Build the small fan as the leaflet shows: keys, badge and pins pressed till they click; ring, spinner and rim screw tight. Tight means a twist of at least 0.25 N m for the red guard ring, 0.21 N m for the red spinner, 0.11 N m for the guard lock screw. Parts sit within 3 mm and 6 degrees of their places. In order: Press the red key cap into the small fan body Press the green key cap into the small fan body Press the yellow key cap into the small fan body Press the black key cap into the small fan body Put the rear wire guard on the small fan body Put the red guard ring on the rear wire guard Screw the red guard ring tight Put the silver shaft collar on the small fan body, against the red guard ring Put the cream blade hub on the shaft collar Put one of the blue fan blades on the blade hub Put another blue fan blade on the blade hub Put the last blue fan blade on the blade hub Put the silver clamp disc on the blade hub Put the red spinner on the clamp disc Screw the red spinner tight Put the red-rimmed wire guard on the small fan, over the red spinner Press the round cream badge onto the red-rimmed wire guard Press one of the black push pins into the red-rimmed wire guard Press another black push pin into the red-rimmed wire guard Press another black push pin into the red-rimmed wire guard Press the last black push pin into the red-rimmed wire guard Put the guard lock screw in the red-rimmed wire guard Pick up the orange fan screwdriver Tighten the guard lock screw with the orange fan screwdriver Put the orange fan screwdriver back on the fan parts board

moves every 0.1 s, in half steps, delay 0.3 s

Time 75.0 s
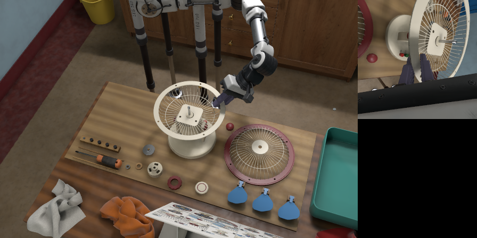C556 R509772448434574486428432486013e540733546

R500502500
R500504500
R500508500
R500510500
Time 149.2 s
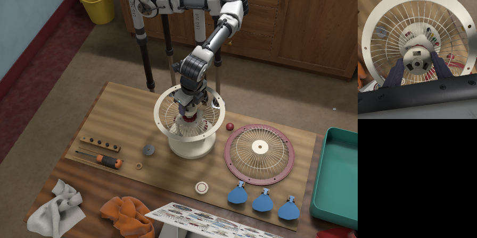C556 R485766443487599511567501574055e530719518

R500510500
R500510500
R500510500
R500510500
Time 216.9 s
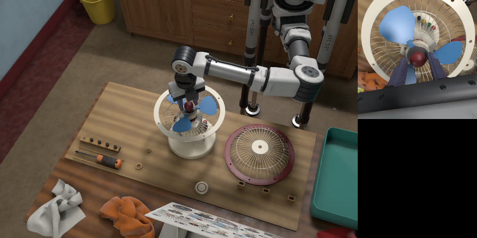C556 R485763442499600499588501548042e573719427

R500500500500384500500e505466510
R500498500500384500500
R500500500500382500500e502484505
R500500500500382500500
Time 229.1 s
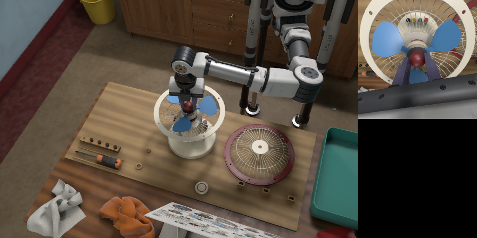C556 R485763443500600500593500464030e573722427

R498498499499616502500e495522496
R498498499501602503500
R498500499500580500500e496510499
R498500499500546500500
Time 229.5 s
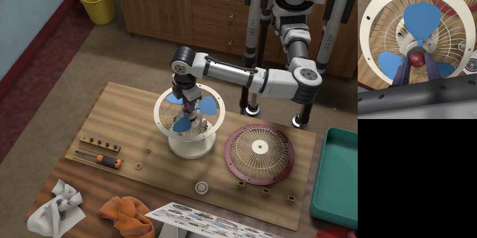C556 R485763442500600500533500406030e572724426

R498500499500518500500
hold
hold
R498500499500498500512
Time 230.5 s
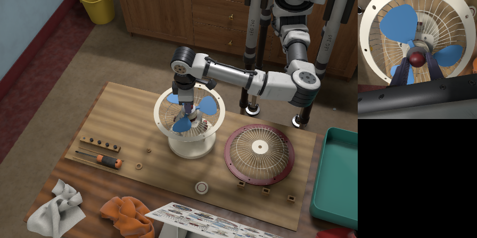C556 R485764442501600501495501400042e571725426

R500500500500468500500
R500500500500440500500
R500500500500412500500e508482503
R500500500500394500500
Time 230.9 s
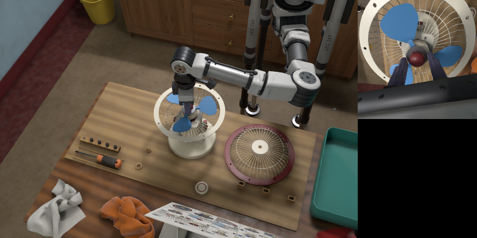C556 R485763442500600500505500400042e572725426

R500500500500386500500e507474505
R500500500500386500500
R500500500500386500500e508468507
R500500500500386500500
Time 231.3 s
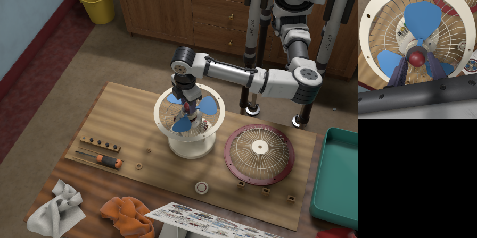C556 R485763442500600500570500429042e573721427

R500498500500386500500e508472507
R500500500500386500500e507468509
R500500500500386500500
R499500502500386500500
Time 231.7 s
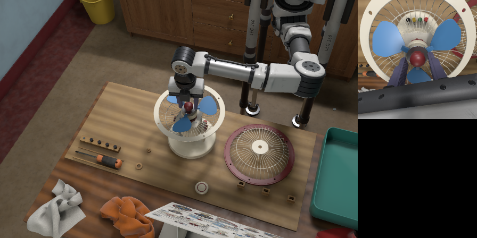C556 R485763442500600500600500505042e574715428

R499500502500386500500e501494503
R500500500500386500500
R500500500500388500500e500498500
R501500498500386500500e500498500
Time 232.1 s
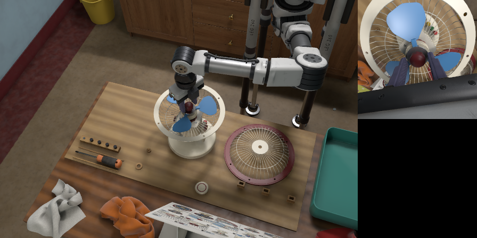C556 R485763442500600500554500584042e575711430

R500500500500386500500
R500500500500386500500e499508497
R500500500500386500500
R500502500500386500500e498502499
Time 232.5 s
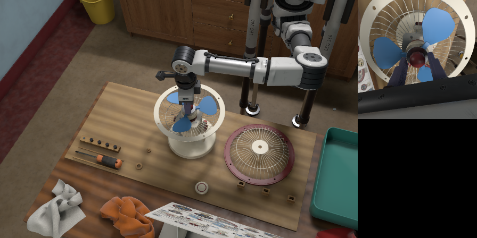C556 R485763442500600499484501599042e575709430

R500500500500386500500e500500500
R500500500500386500500
R500500500500386500500e500500500
R500500500500388500500
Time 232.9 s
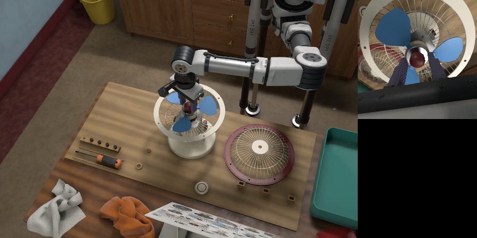C556 R485763442500600499416501554042e574710430

R500500500500388500500e501504498
R501498498500394500500e499508497
R500500500500412500500
R500500500500438500497
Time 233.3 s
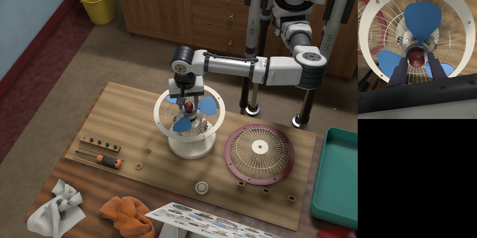C556 R485763442501600500403501474042e574710430

R500500500500470500500
hold
hold
R500500500500500500497
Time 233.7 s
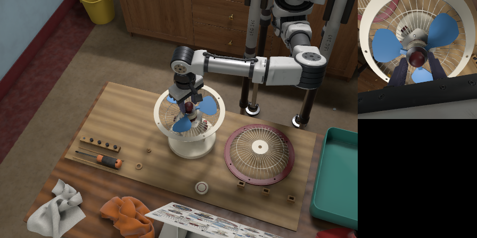C556 R485763442501600500426501433042e574709430

hold
R500500500500500500497
hold
R500500500500500500497
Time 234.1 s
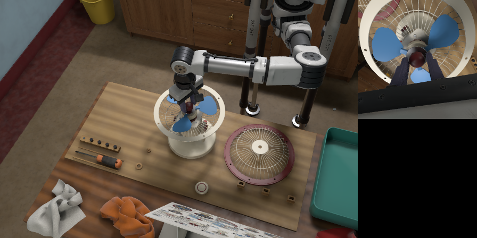C556 R485763442501600500426501433036e574709430

hold
R498500499499500502497
hold
R498500499500510500500
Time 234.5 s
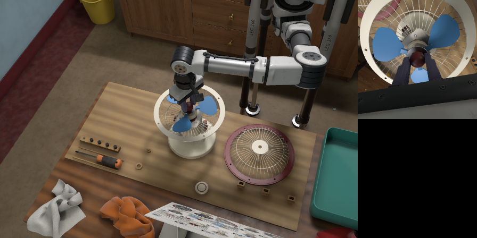C556 R485763442501600500426501433030e574709430

R498500499500534500500
R498500499500562500497e500516494
R498500499500590500500
R498500499500608500500e499528491
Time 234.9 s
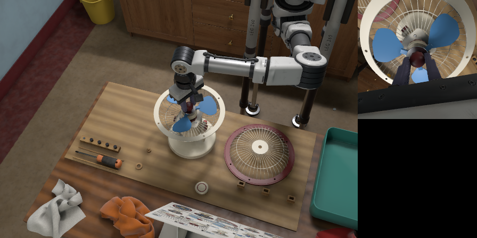C556 R485763442501600500419501441030e574711430

R498500499502614501500
R498500499500616500500e496528492
R498500499500616500500
R498500499500614500500e496526494
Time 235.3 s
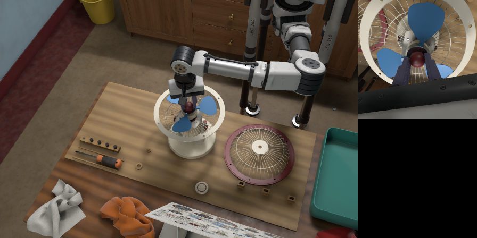C556 R485763442501600500400501509030e573716428

R498500499500614500500
R498500499499614502500e501508498
R498500499502614501500e506488502
R498500499500616500500
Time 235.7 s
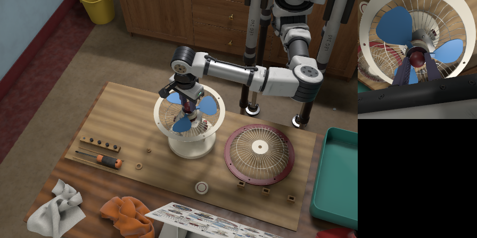C556 R485764442501600499441501580030e572722427

R498500499500616500500e497516497
R498500499500614500500e502496501
R498500499499614502500e506488502
R498500499499614502500
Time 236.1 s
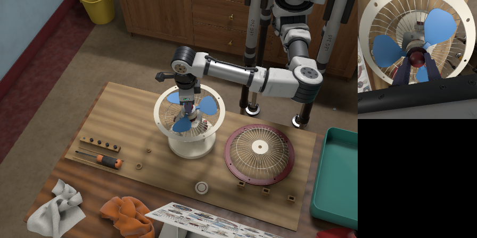C556 R485764442500600500521500598030e572723427

R498500499500614500500e499512497
R498500499500614500500e504492501
R498500499500614500500e502494501
R498500499500614500500e499512497
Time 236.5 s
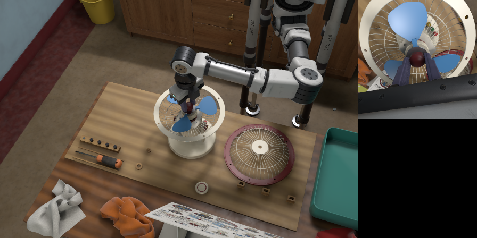C556 R485764442500600500587500550030e572723426

R498500499500614500500e502494501
R498500499500614500500e504490501
R498500499499614502500e498506499
R498500499500614500500e500502500
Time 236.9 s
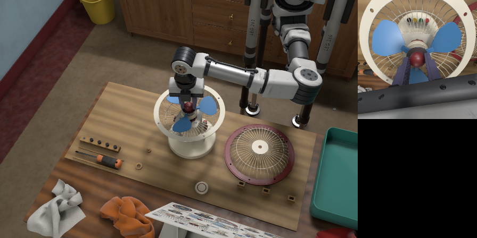C556 R485764442500600500595500469030e572722427

R498500499500614500500e501490503
R498500499502606501500e500498500
R498500499502588501500
R498500499499562502500
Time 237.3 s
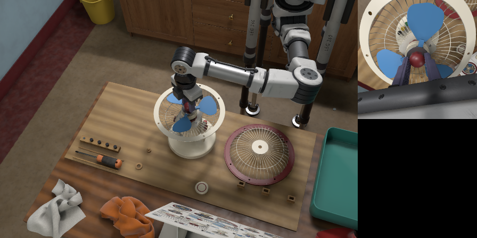C556 R485764442500600500541500409030e572721427

R498500499499530502500
hold
hold
R498500499500500500512
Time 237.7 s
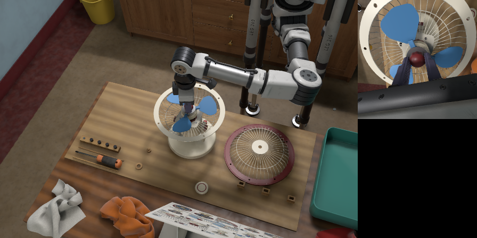C556 R485764442500600500495500400030e572724426

hold
hold
hold
R500500500500498500500
R500500500500478500500e504492501
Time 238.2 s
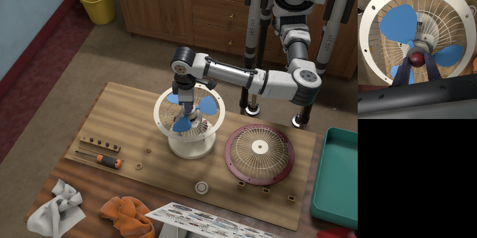C556 R485764442500600500494500400035e572724426

R500500500500452500500
R500500500500422500500e505480504
R502500501500400500500
R502500501500388500500e509474505
